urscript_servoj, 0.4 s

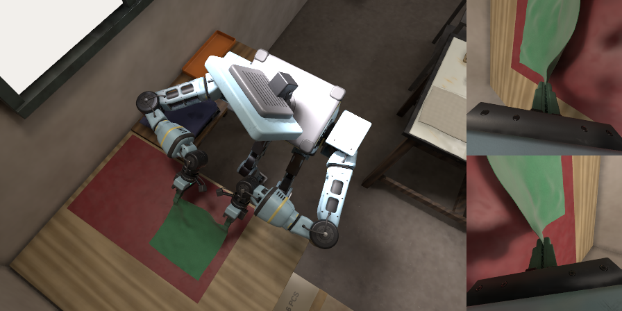R joints 106 48 -89 127 37 -86 -9, 535 -202 95, 66 -8 -75, 75 2 66, 2. L joints 104 21 -87 118 35 -95 3, 516 30 94, 66 -3 -75, -75 -2 -66, 2. Torso joints 383. Base. Camera 751 224 1364, -36 -24 -90, -55 83 0
servoj([1.8583, 0.8384, -1.5461, 2.2082, 0.6495, -1.5038, -0.1552]) # right
rq_move(251) # right
servoj([1.8180, 0.3721, -1.5219, 2.0527, 0.6159, -1.6544, 0.0467]) # left
rq_move(251) # left
set_torso([0.383])
set_base([0.000, 0.000, 0.0000])

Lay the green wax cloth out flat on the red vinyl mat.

servoj([1.8091, 0.8560, -1.5609, 2.2740, 0.6814, -1.5444, -0.1259]) # right
rq_move(255) # right
servoj([1.7554, 0.3699, -1.5269, 2.1107, 0.6475, -1.6930, 0.0954]) # left
rq_move(253) # left
set_base([0.000, 0.000, 0.0002])
